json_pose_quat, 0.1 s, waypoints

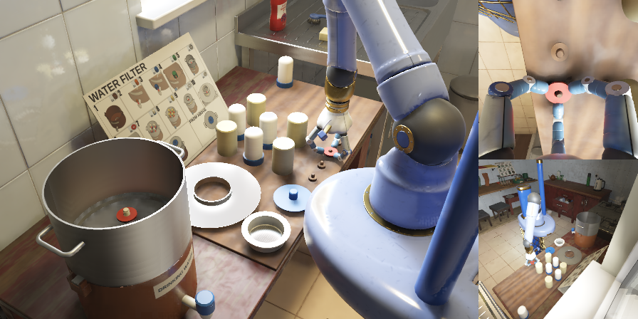R 374 -246 17, 0 0 -100, 96 -29 0, 34, tips 0 -25 133, 22 13 132, -21 12 132. Base. Camera -144 671 805, 54 -57 -62, -73 -68 -1
{"arm": {"position": [0.374, -0.246, 0.017], "rotation": [0.001, 0.804, 0.595, -0.001], "gripper": 0.034, "thumb": [0.000, -0.025, 0.133], "index": [0.022, 0.013, 0.132], "middle": [-0.021, 0.012, 0.132]}, "base": [0.000, 0.000, 0.000]}

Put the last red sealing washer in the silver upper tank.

{"arm": {"position": [0.374, -0.246, 0.021], "gripper": 0.019, "thumb": [0.000, -0.023, 0.132], "index": [0.017, 0.010, 0.130], "middle": [-0.016, 0.010, 0.130]}}
